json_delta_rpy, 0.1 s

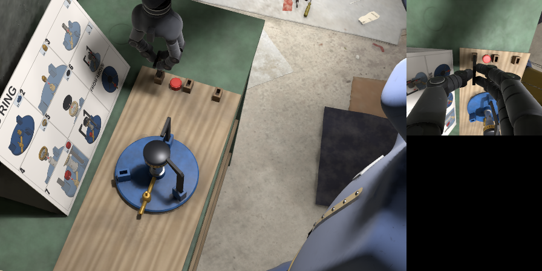R 692 -47 135, 0 0 -100, -93 -38 0, 2, tips 0 -13 176, 15 11 178, -15 12 178. Camera 103 640 1428, 26 -40 -88, -78 -63 6

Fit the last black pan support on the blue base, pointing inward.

{"arm": {"position": {"x": -0.6, "y": 0.1, "z": 11.2}, "grip": 0.00}}
